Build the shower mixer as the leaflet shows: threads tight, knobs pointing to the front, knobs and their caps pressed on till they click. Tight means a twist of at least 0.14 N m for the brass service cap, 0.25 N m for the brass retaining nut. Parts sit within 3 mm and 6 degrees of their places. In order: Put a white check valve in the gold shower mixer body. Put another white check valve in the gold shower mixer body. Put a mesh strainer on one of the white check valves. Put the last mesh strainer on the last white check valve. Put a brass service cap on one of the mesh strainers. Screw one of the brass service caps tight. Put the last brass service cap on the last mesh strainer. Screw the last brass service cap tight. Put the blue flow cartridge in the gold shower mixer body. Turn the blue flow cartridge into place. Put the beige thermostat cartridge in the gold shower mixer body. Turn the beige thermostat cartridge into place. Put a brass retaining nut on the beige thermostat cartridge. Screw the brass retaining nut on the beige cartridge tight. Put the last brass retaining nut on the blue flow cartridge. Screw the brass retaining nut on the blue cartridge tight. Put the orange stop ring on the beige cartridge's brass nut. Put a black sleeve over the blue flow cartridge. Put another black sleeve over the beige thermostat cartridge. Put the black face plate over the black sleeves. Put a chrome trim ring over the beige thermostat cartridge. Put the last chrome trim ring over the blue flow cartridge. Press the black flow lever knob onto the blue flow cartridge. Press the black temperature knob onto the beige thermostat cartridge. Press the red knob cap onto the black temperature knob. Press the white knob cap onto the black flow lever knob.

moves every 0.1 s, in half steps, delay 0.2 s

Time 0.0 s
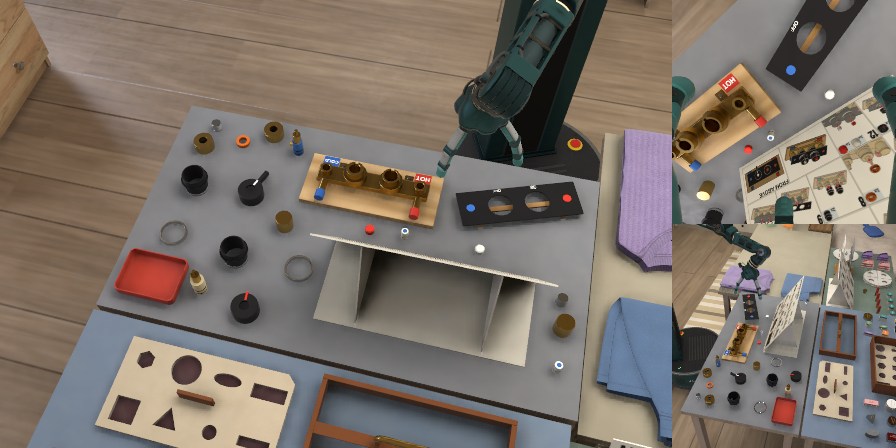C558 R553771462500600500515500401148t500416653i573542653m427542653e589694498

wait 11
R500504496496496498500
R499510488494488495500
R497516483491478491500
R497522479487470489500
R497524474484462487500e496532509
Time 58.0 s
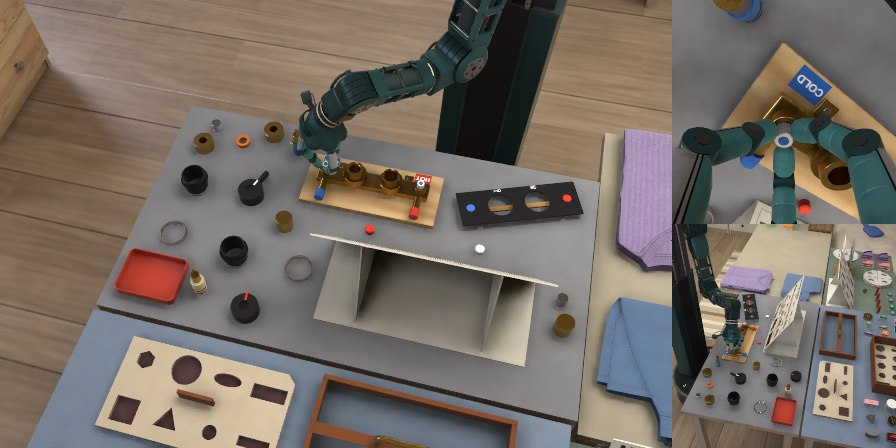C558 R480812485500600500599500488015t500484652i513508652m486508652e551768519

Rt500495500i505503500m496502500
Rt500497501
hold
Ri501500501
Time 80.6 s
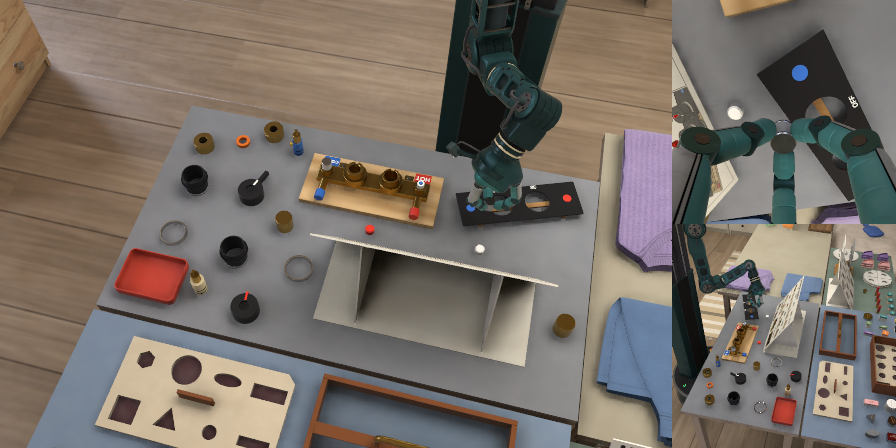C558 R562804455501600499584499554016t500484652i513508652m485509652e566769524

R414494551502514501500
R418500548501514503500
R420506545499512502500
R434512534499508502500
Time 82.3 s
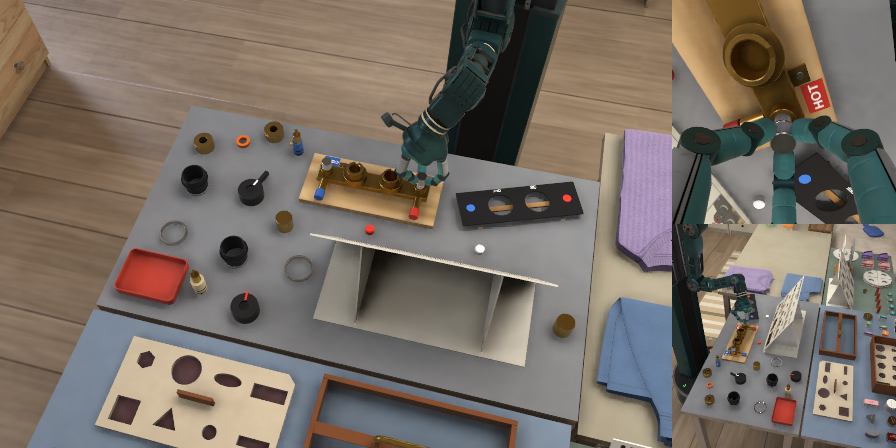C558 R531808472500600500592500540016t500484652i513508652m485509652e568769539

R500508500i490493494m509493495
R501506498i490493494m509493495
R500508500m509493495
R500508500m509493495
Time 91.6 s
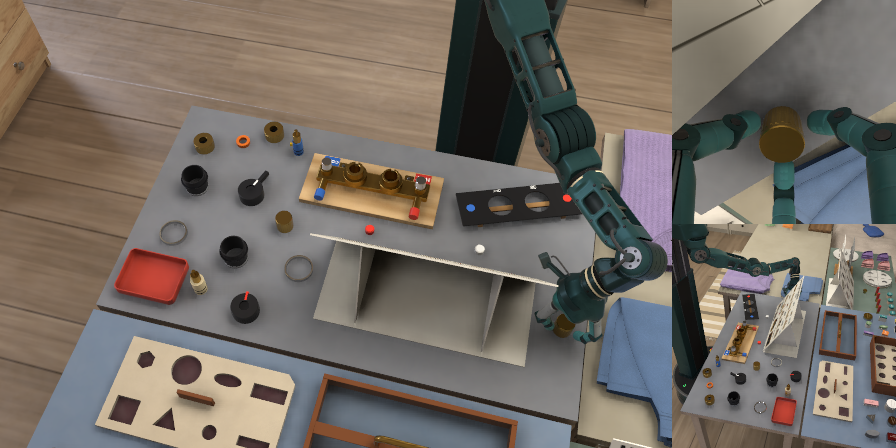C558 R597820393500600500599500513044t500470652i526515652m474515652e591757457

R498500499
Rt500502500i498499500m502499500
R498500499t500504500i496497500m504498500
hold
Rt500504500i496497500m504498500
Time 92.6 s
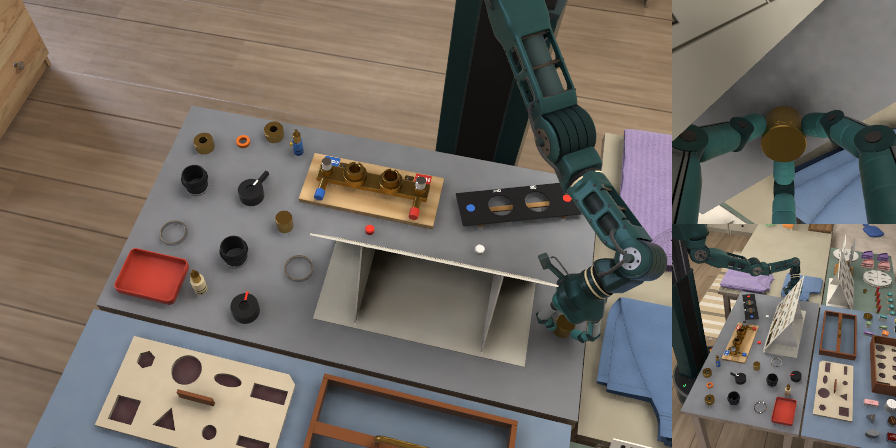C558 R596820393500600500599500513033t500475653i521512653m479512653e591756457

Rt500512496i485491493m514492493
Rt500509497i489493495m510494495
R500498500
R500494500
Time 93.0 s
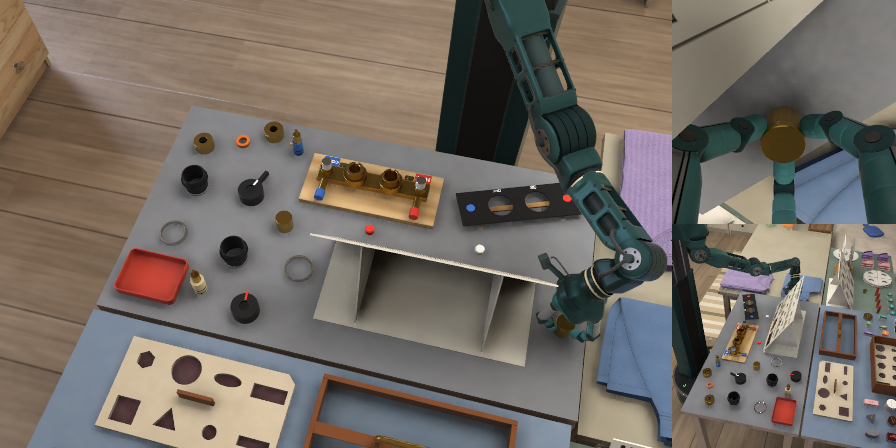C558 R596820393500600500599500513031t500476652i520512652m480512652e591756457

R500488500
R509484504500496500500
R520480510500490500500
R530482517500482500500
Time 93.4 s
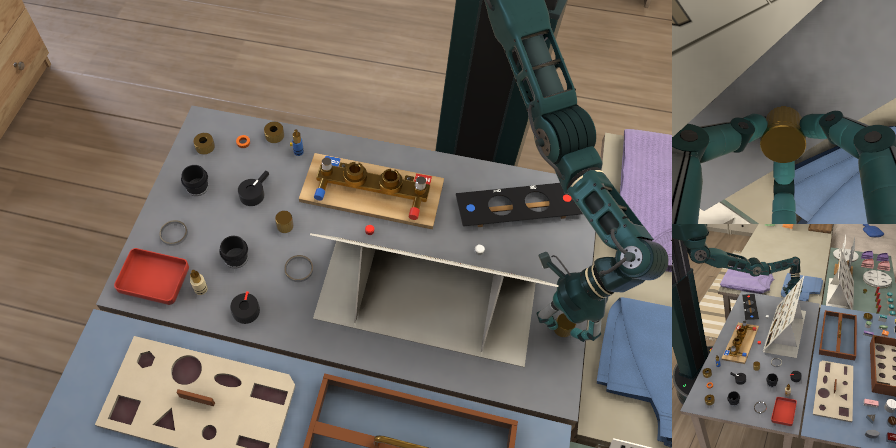C558 R597819393500600500599500513031t500476652i520512652m480512652e591756457

R531484522500478500500
R530488530500474500500
R522490531502472501500
R516492526502478501500
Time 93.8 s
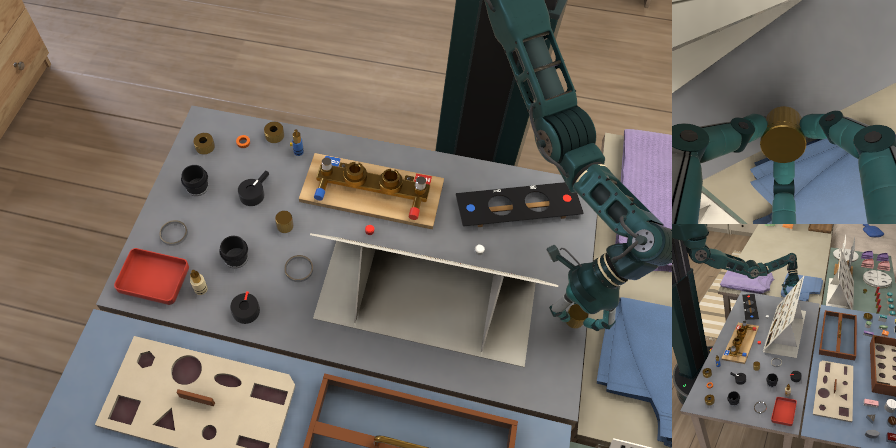C558 R602815397500600500597500526031t500476652i520512652m480512652e593762461

R510494516500486500500
hold
hold
hold
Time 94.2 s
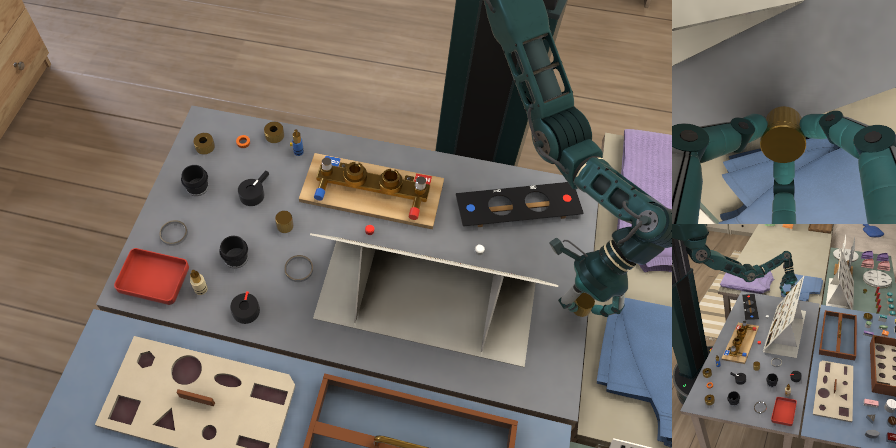C558 R605814401500600500592500539031t500476652i520512652m480512652e594769466

R500496500
R500486500e500488500
R500474500e500474500
R500460500e500462500
R499450502e500458500
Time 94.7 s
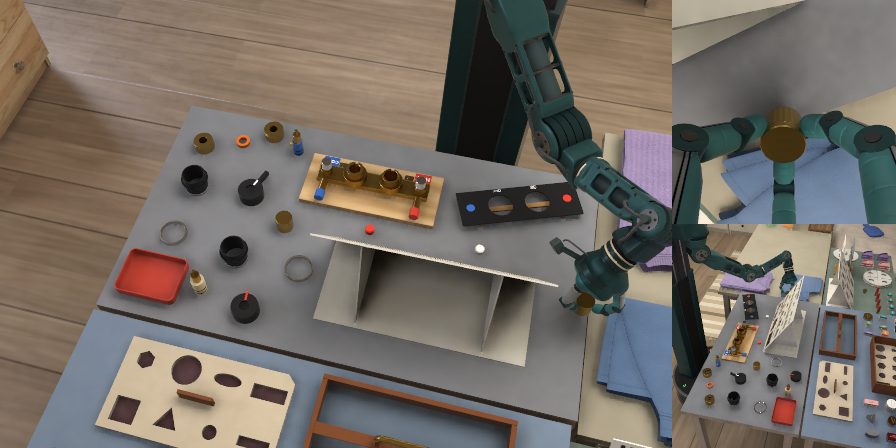C558 R605813401500600500592500539031t500476652i520512652m480512652e594768467

R500446500e501456498
R500454500e500458500
R500460500e500458500
R500460500e499458502
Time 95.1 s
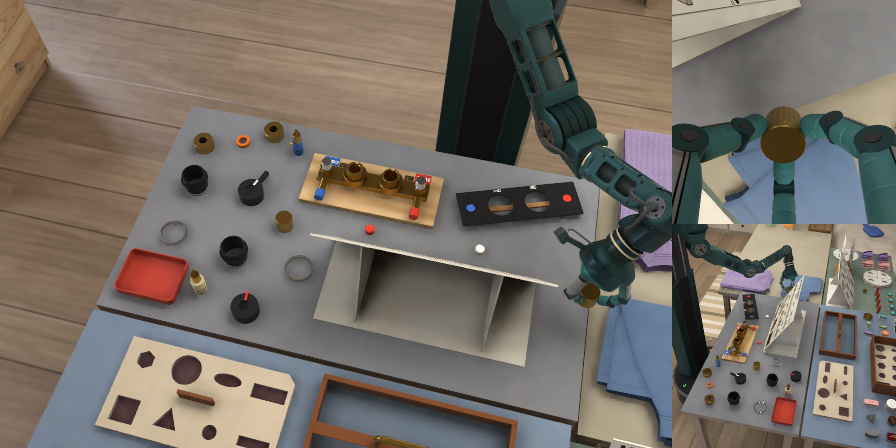C558 R606803401500600500592500539031t500476652i520512652m480512652e594760466

R500458500e500458500
R500456500i490493496m510494496e500458500
R500458500i490493496e500458500
R500458500i490492496e500458500
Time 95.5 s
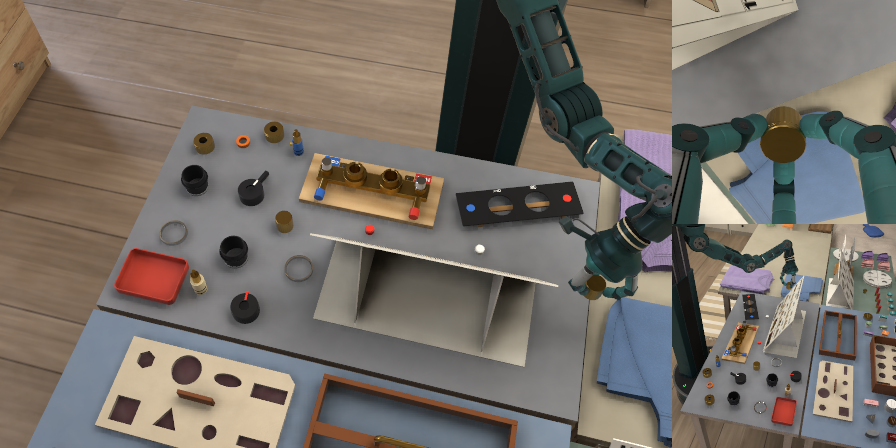C558 R606794401500600500592500539031t500476652i520512652m480512652e594751466

R499460502i490492495e500460500
R499460502i490492495m510493496e499460502
R500460500i490492495m510493496e500458500
R500462500500498500500i490492495m510493495e500458500
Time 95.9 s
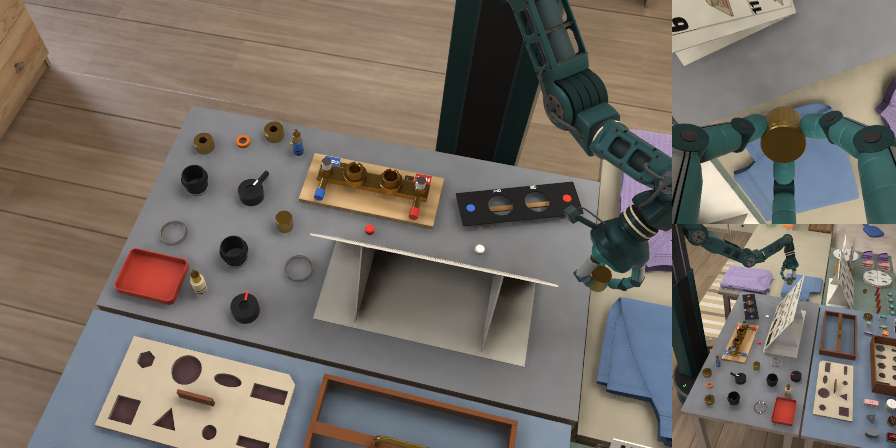C558 R606786401500600500592500539031t500476652i520512652m480512652e594743466

R500470500i490492495m510493495e499460502
R500482500i490492495m510493495e499474502
Ri490492495m510493495
Ri490492495m510493495
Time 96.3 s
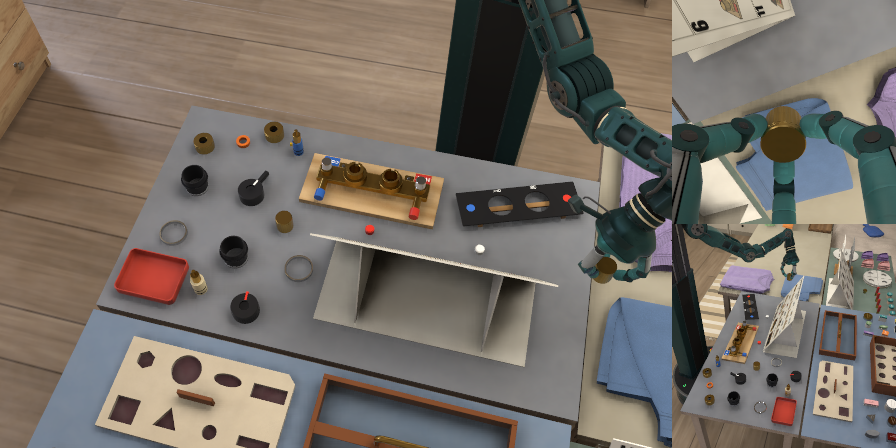C558 R606778401500600500592500540031t500476652i520512652m480512652e594734467

Ri490492495m510493495
Ri490492495m509493495
Ri490492495m509493495
R495502506i490492495m509493495
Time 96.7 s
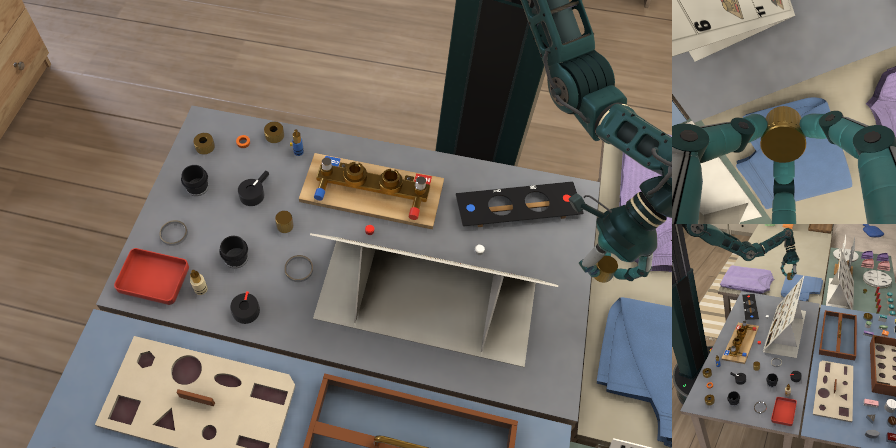C558 R606778401500600500592500540031t500476652i520512652m480512652e594733467

R487506516500498500500i490492495m509493496
R476512535500492500500i490492495m509493496
R463516555500488500500i490492495m509493496
R453522572500486500500i490492495m510493496
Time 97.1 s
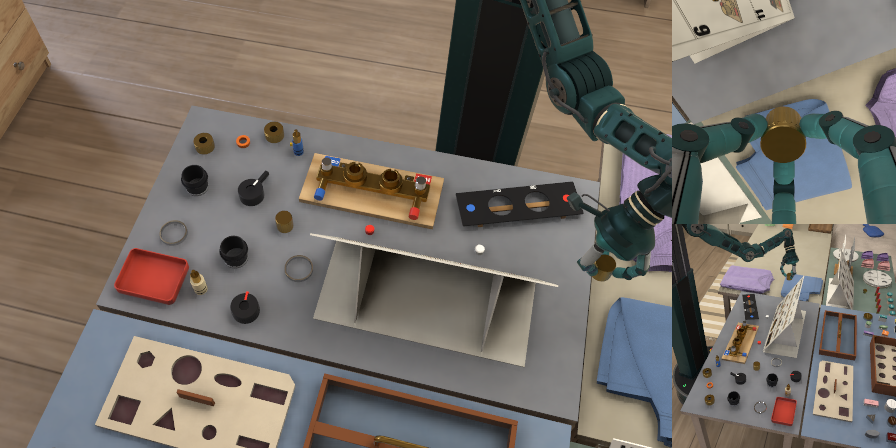C558 R605778403500600500591500541031t500476652i520512652m480512652e593735468

R445522580500484500500t500509496i489491494m510493495
R443522579500482500500t500511495i488490493m512492494
R445522578502482501500t500512495i486490493m514491493
R446524576502484501500t500512495i486489493m514490493
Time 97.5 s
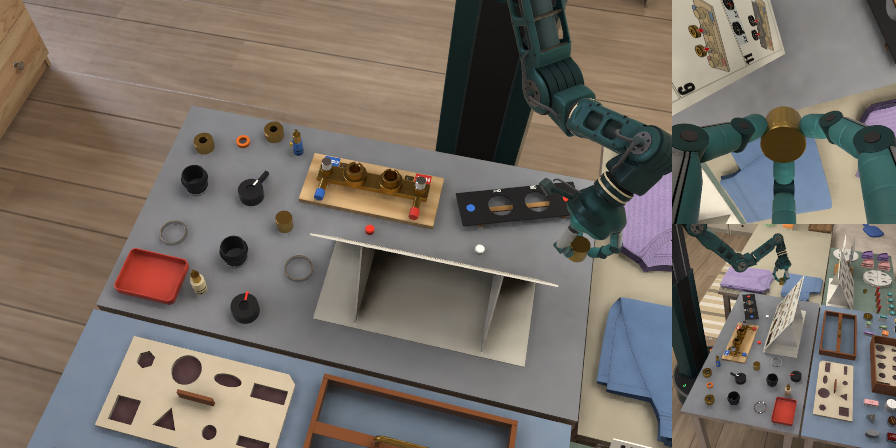C558 R596782416500600500587500549031t500476652i520512652m480512652e586749481

R443524574502488501500i486489493m514490493
R437520572502492501500t500510496i488491494m512492494
R432518569500498500500t500508497i491492496m509493496
R426518564500504500500i491492496m509493496
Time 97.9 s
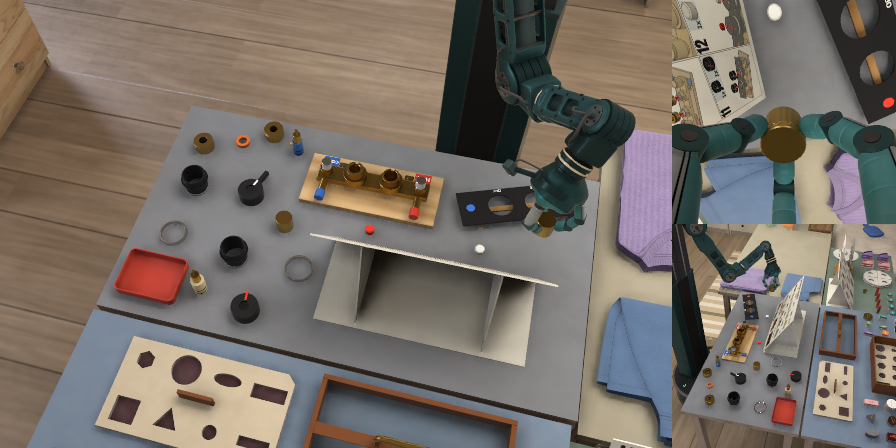C558 R584787432500600500581500559030t500476652i520512652m480512652e577760497

R425518561502506501500i491492496m509493496
R423518560502506501500i490492495m509493496
R423520560502506501500i490492495m510493496
R423520560i490492495m510493496
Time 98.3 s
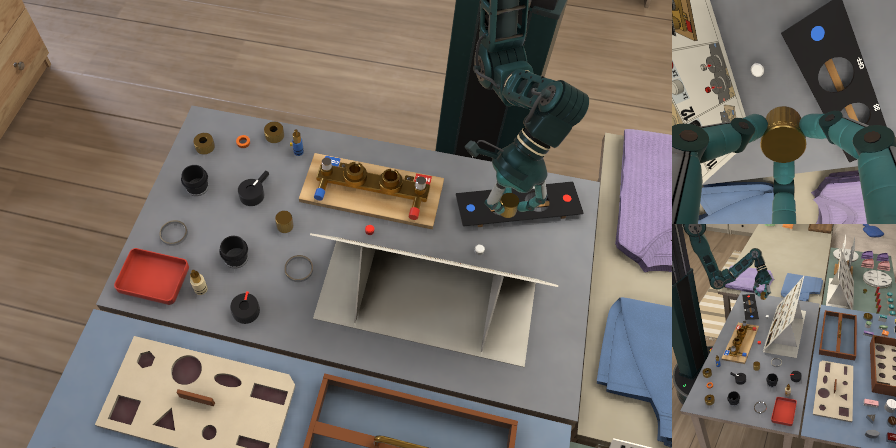C558 R569791445501600500581500558031t500476652i520512652m480512652e569765512

R423518560499504502500t500509497i490491495m511492495
R420518561499506502500t500508497i490492495m510493495
R420518561500506500500i491492495m510493495
R424520554500504500500i491492495m509493495
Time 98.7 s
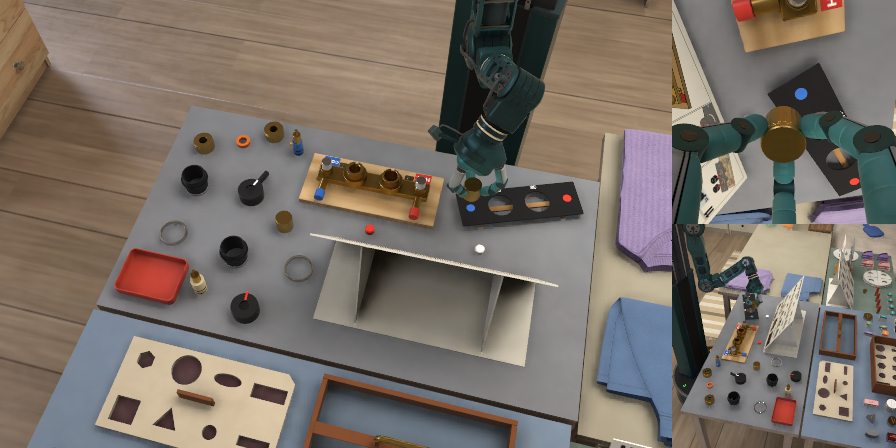C558 R553795458501600500583499555031t500476652i520512652m480512652e565767526

R428524547501504503500t500510496i489491494m511492494
R441524533t500511495i487490493m513491493
R460520522t500513495i486489493m514490493
R479512512i486489493m514490493
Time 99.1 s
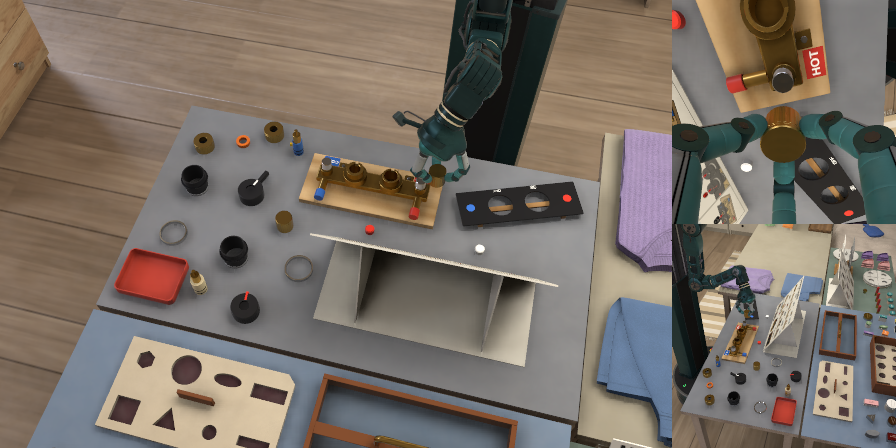C558 R536799469501600500585499552031t500476652i520512652m480512652e567767537

Rt500508497i491492496m509493496
R498500499i491492496m509493496
Ri491492496m509493496
Ri491491495m509493495
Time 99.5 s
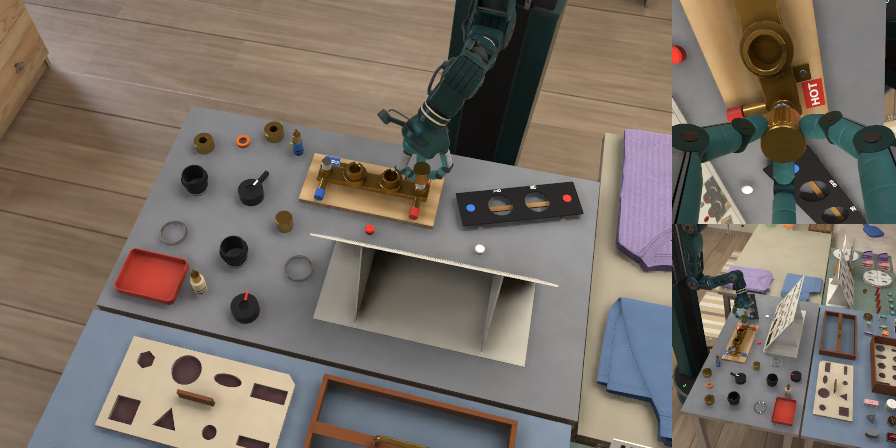C558 R531802472500600500585500552030t500476652i520512652m480512652e569767539

Ri491491495m509493495
Ri491491495m509493495
R500500500i491491495m509493495
R500502500i491492496m509493496
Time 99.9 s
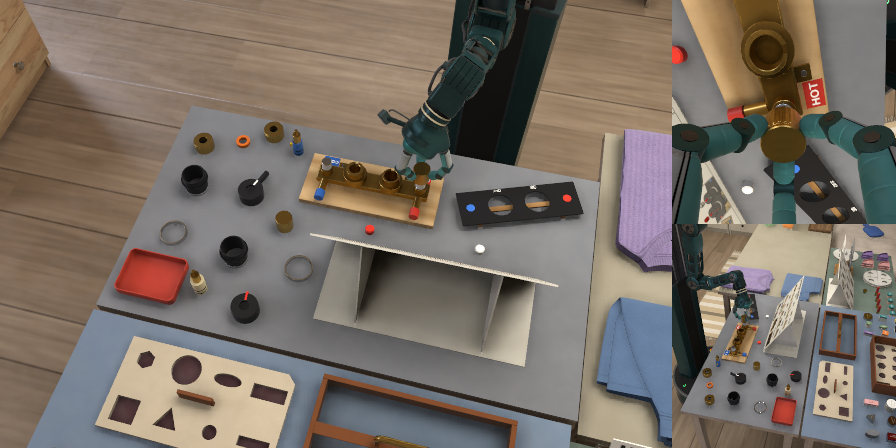C558 R531802472500600500585500552031t500476652i520512652m480512652e569767539

R500506500i491492496m509493496
R500508500i491492496m509493496
R500508500i491491495m509492496
R500506500i491491495m509492496
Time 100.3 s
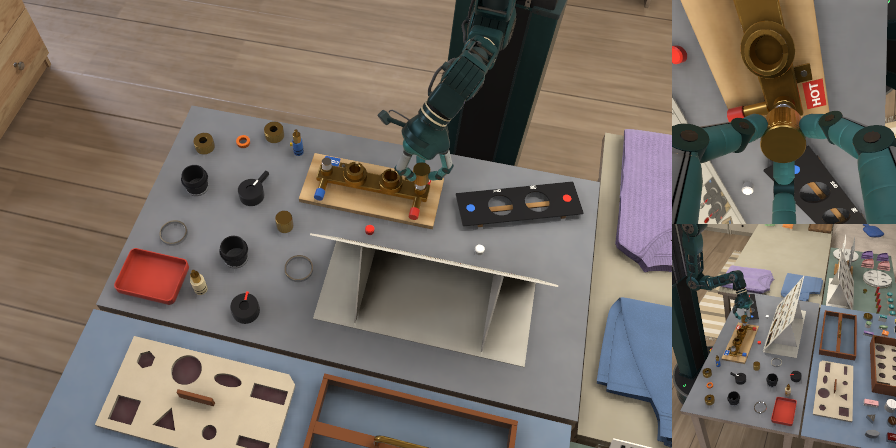C558 R531803472500600500585500552031t500476652i520512652m480512652e569767539

R500508500i491491495m509492496
R500508500i491492495m509492495
R500508500i491492495m509492495
R500508500i491492495m509492495
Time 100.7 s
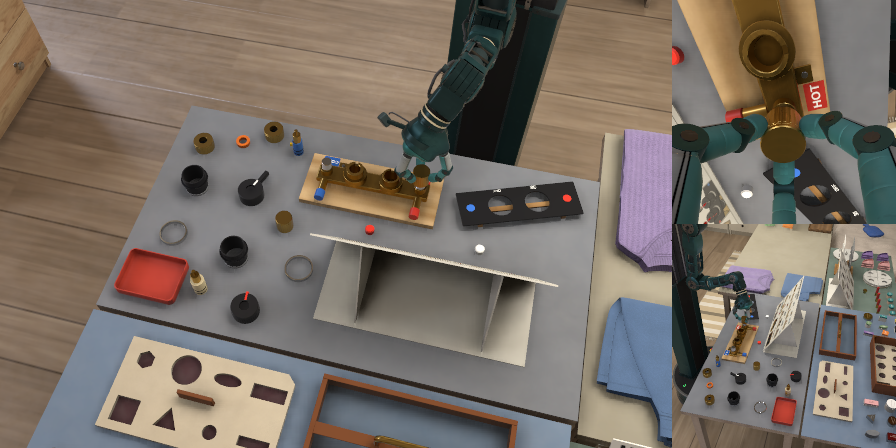C558 R531804472500600500585500552031t500476652i520512652m480512652e569766540

R500508500i491492496m509492496
R500508500i491492496m509492496
R500508500i491492496m509492496
R500508500i491491495m509492495
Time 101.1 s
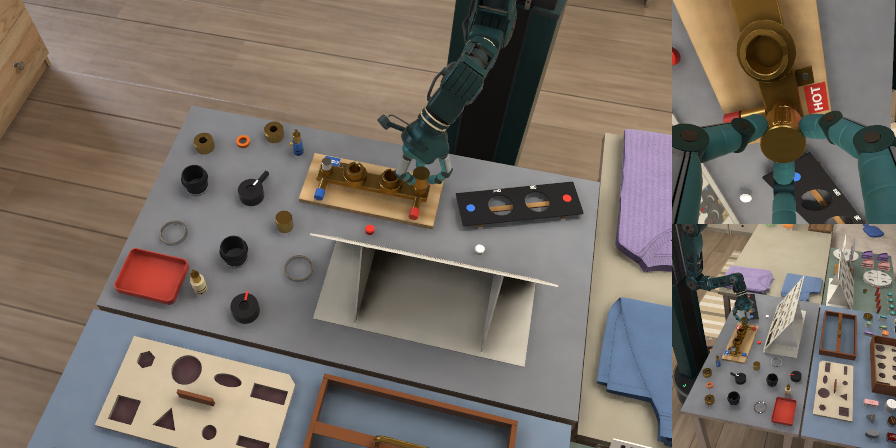C558 R531806472500600500585500552031t500476652i520512652m480512652e569766540

R500506500i491491495m509492495
R500506500i491491495m509492495
R500508500i491491495m509492496
R500510500i491491495m509492496
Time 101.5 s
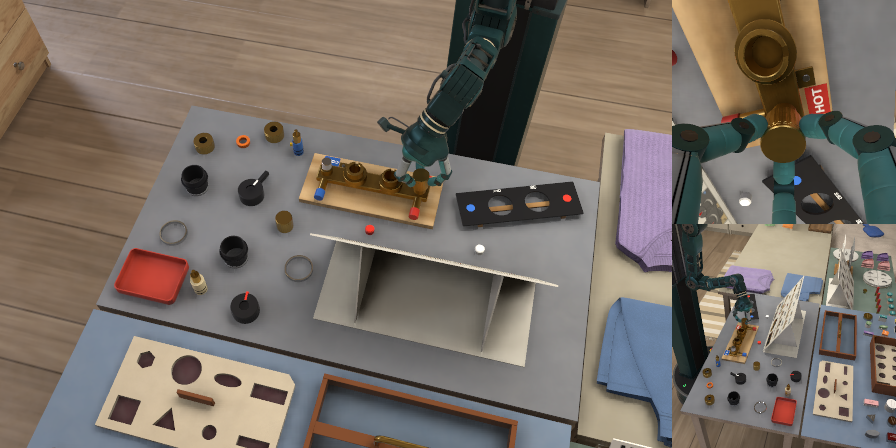C558 R531808472500600500585500552031t500476652i520512652m480512652e569766540

R500510500t500509496i491491495m509492496
R500508500i491492496m509492496
R500506500i491492496m509492496
R500500500t500510496i489490494m512491494
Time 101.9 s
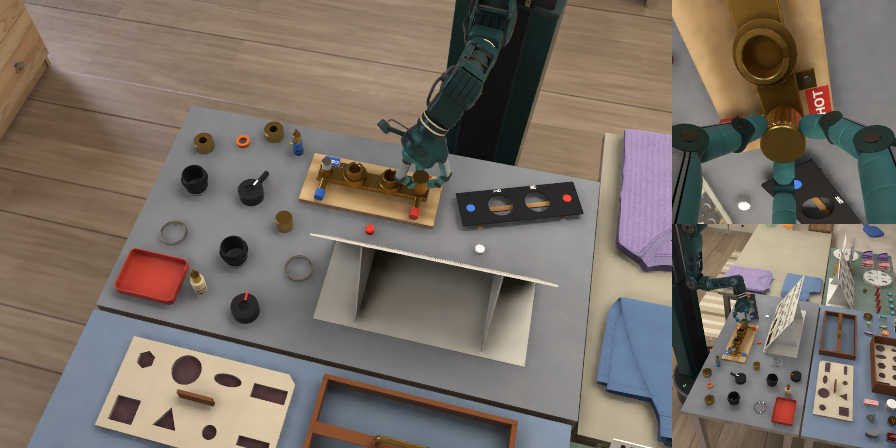C558 R531810472500600501585500552031t500476652i520512652m479512652e569766541

Ri488490494m512490494
Ri489490494m512491494
Ri489490494m512491494
Ri489490494m512491494
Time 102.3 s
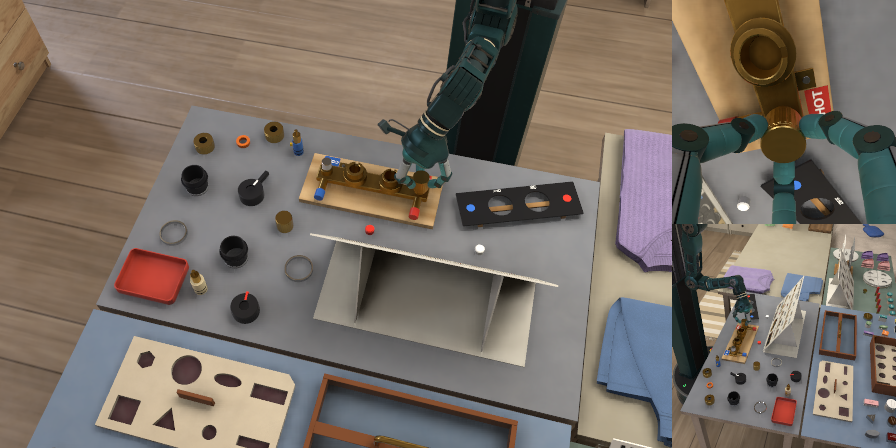C558 R531810472500600500585500552030t500476651i520512652m480512652e569766541

R498500499i489490494m512491494
Rt500507497i489494495m510494495
Rt500507498m510494496
Rm511494495
Rt500509497i488493494m512493494
Rt500510496i486492493m514492493
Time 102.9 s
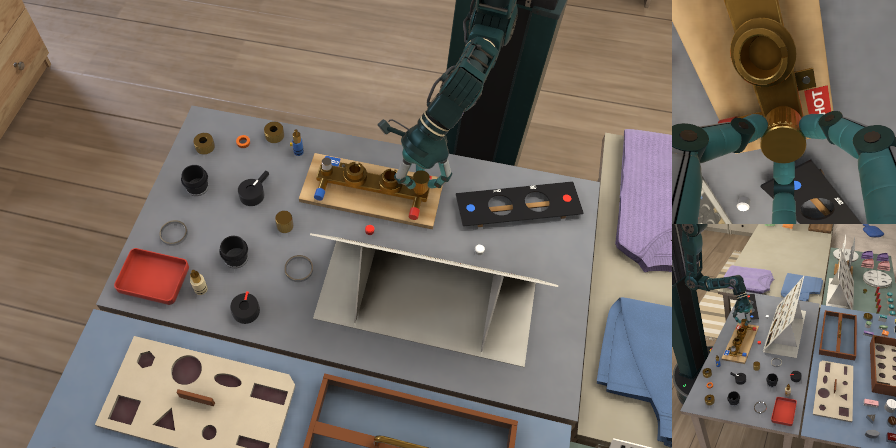C558 R531810472500600500585500552030t500476652i520511652m480512652e569766541

hold
R500500500m513492494
hold
Rt500509496i487493494m512493494
Rt500506498i491495496m509495496
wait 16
R500500500500504500500
R500500500500516500500
R500500500500526500500
R500500500500532500500
R500500500500532500500
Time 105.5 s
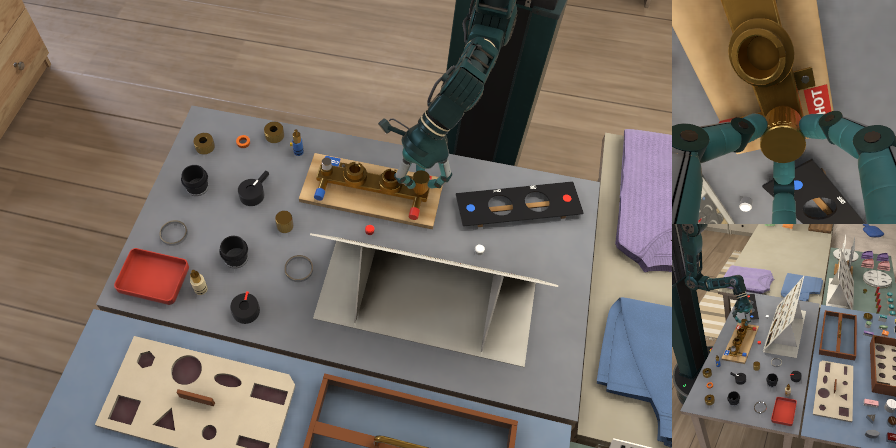C558 R531810472500600500588500548031t500476652i520512652m480512652e569766541

R498500499500532500500
R498500499501532498500
R500500500501532498500
R500500500500532500500i490494496
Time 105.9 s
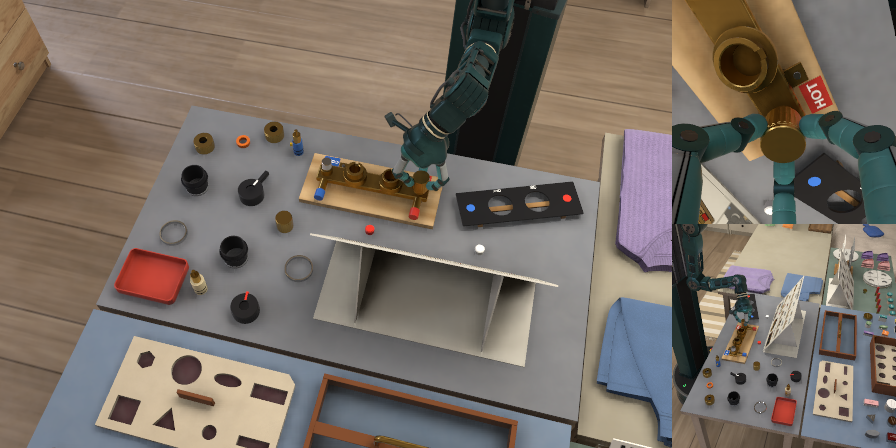C558 R531810472500600500596500527031t500476652i520512652m479512652e568767538

R500500500500532500500i491495496
R500500500500532500500
R498500499500532500500
R498500499502528501500
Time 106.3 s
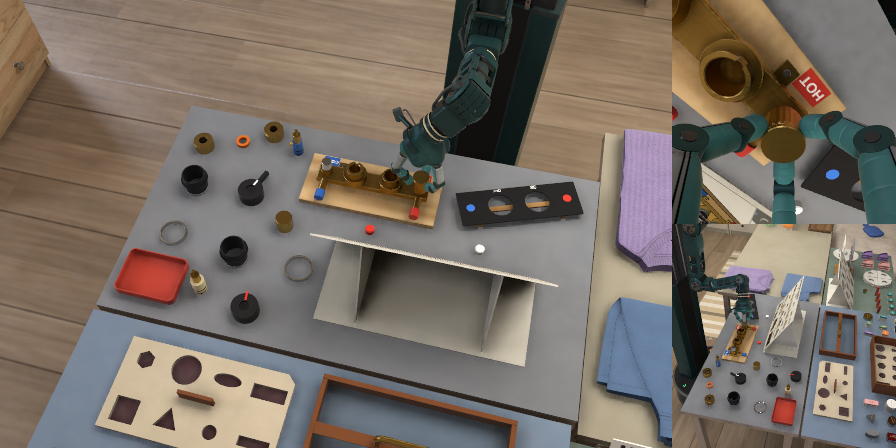C558 R531810472500600500600500504031t500476652i520512652m479512652e566767535

R500500500500518500500
Ri490494496
Ri491495496
hold
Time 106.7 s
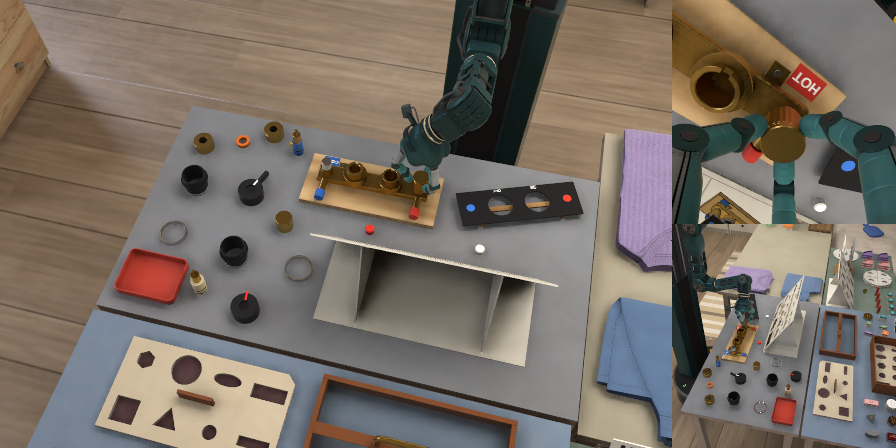C558 R531810472500600500599500485031t500476652i520512652m480512652e565767532

Rt500504499i494496498m506497498
Rt500501500i498499500m501499500
Rt500499500i501500500m499500500
Rt500499500i501501500m499501500
Rt500498500i502501500m498501500
Rt500497500i502501500m498501500
Rt500496500i503502500m497502500
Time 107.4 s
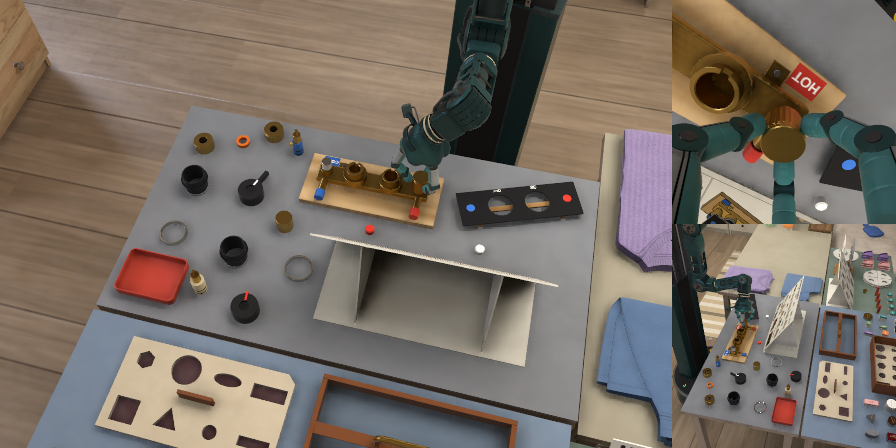C558 R531810472500600499599500485034t500474652i522513653m478513652e565767532

Ri504502500
Rm497501500
Rt500499500
hold
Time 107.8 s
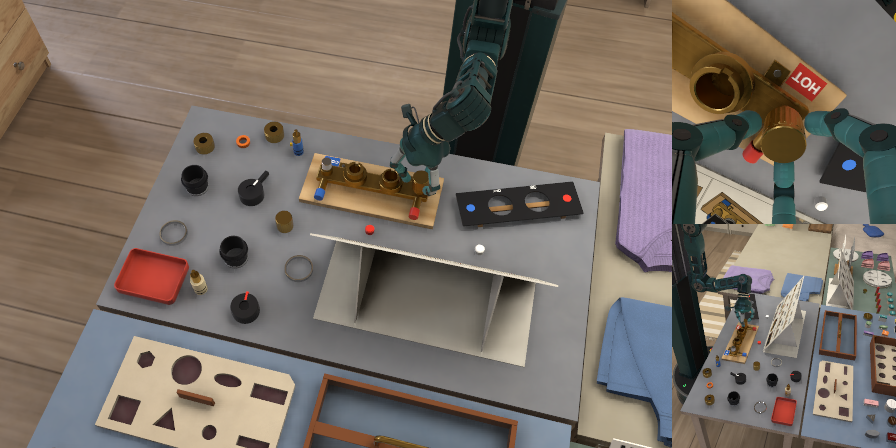C558 R531810472500600500599500485042t500470652i525514653m475514652e565767532

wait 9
R500500500500492500500
R500500500500470500500
R500500500500448500500
R500500500500436500500
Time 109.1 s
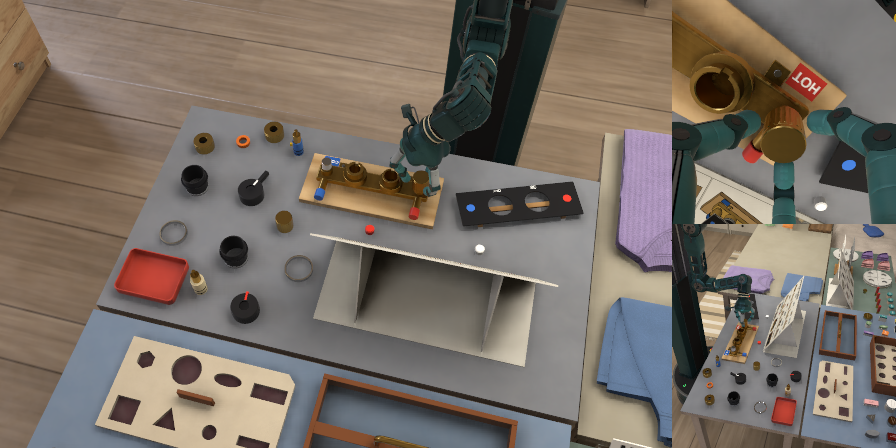C558 R531810472500600500599500487044t500470652i526515653m474515652e565767532

R501500503500434500500
R501500503498436499500
R500500500498444499500
R498500499497468501500
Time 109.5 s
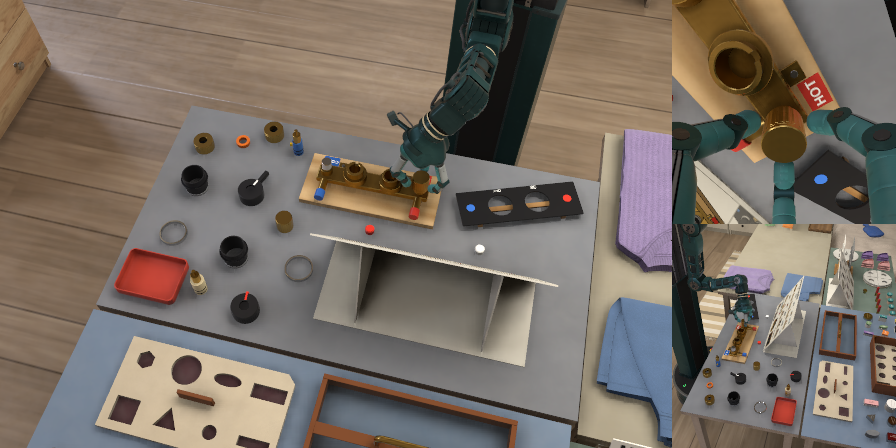C558 R531810472500600500596500528044t500470652i526515653m474515652e568767538

R498500499499488502500
hold
hold
hold
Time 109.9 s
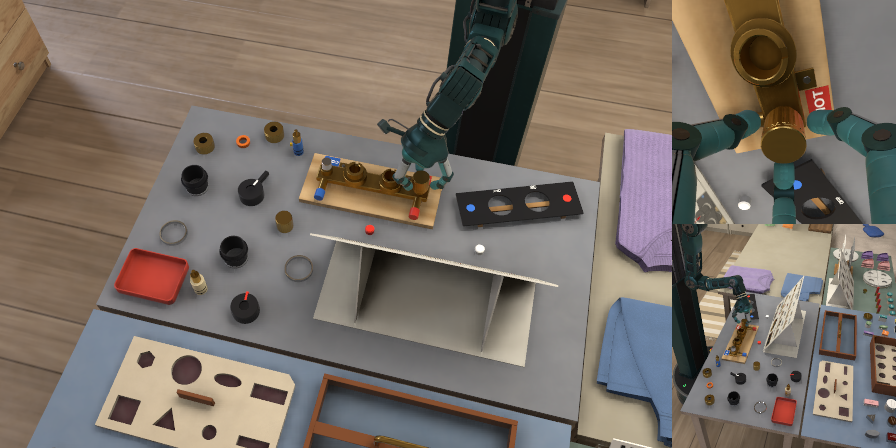C558 R531810472500600499585500552044t500470652i526515653m474515652e570766542

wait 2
Rt500504500i496498500m503498500
Rt500505500i495497500m504497500
Rt500505500
Rt500505500i495497500m504497500
Rt500505500i495497500m504497500
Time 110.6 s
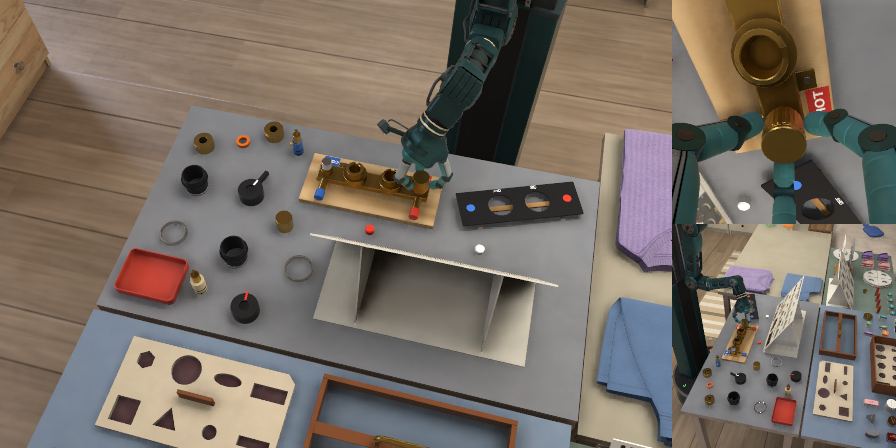C558 R531810472500600500585500552037t500473652i523513653m477514652e570766541

Rt500502500i495497500m504497500
Rt500503499i495497498m504498498
Rt500507497i490494495m509495496
Rt500511495i486492492m514492493
Rt500511495i486492492m514492493
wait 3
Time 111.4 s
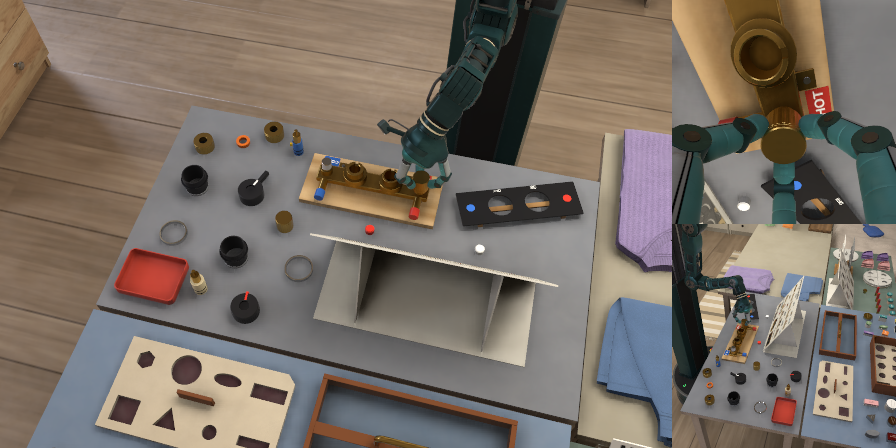C558 R531810472500600500585500552030t500477652i520511652m480512652e570766541

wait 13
R500498500500508500500
R502498501500532500500
R502498501500552500500
R500498500500564500500
R500498500500566500500
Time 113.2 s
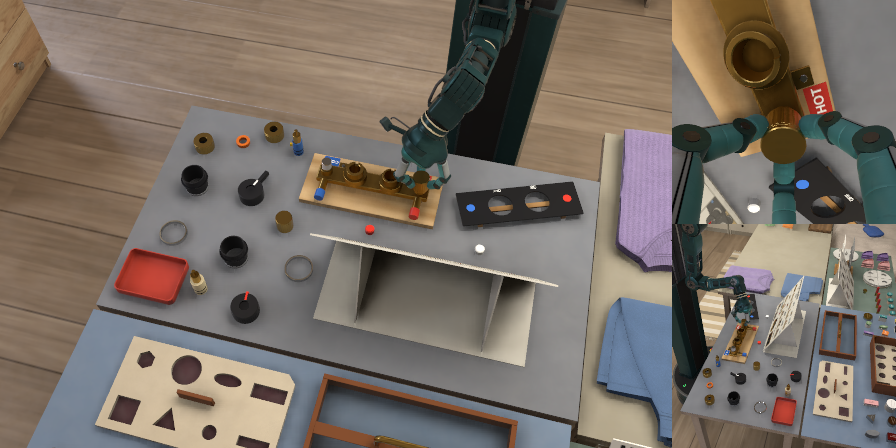C558 R531810472500600499592500539030t500477652i520511652m480512652e569766541

R500498500500564500500
R500498500501556498500
R500498500501534498500
hold
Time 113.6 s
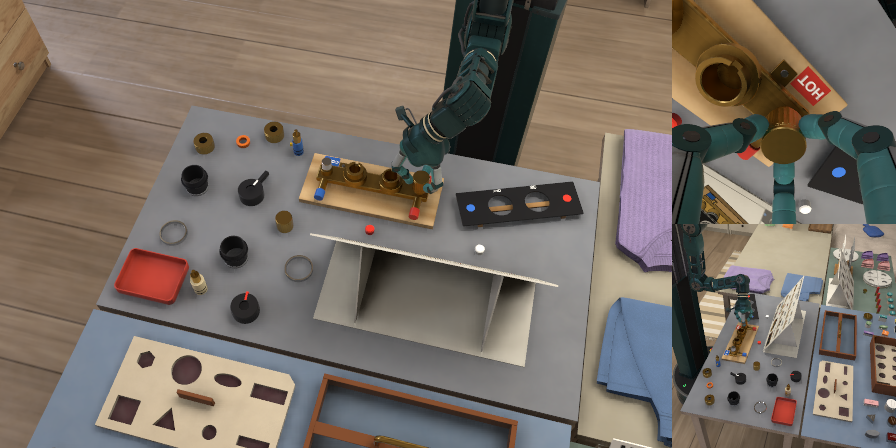C558 R531810472500600499600500495030t500477652i519511652m480512652e566767535

hold
R500500500500500500500t500509496i488493494m512493494
Rt500504499i494497498m505497498
Rt500499500i501500500m499500500
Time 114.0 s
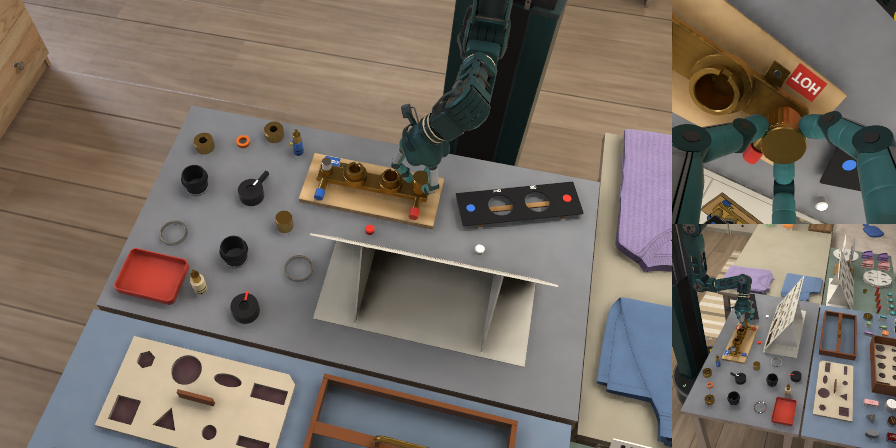C558 R531810472500600499599500485030t500477652i520511652m480512652e565767532

Rt500499500
Rt500498500i501501500m499501500
Rt500498500i502501500m498501500
Rt500496500i503502500m497502500
Rt500495500i505503500m496502500
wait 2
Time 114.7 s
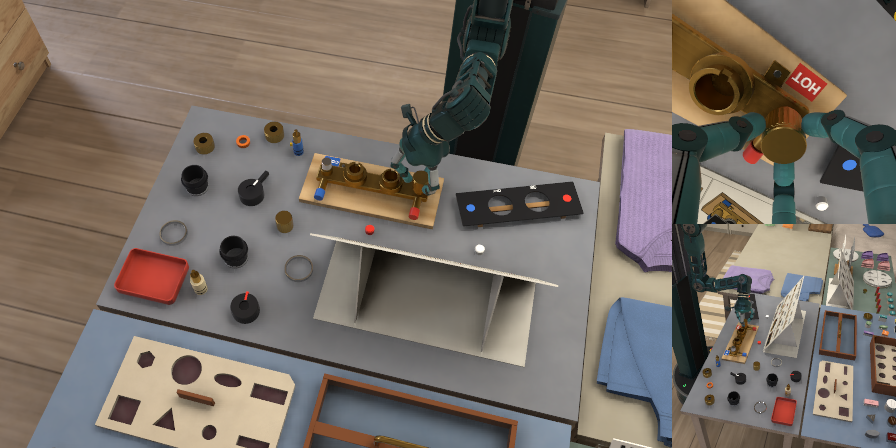C558 R531810472500600499599500485037t500473652i522513653m477513652e565767532

hold
hold
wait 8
R500500500500492500500
R500500500500470500500
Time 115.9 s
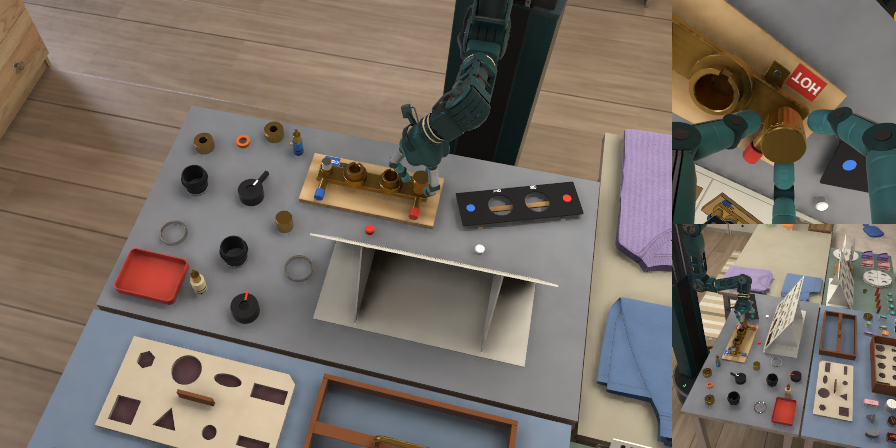C558 R531810472500600499599500485045t500469652i527515653m474515653e565767532

R502500501500448500500
R502500501500444500500
R500498500500466500500
hold
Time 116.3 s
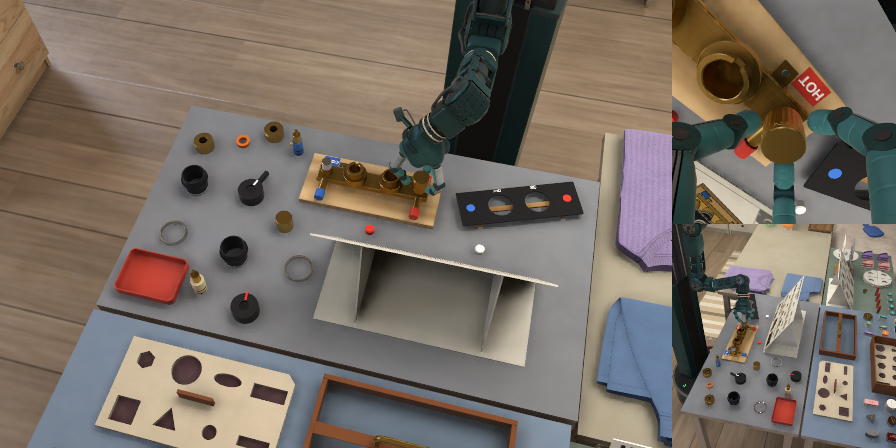C558 R531810472501600500600499510045t500469652i527515653m474515653e566767535

hold
R500502500498500499500
hold
R500500500
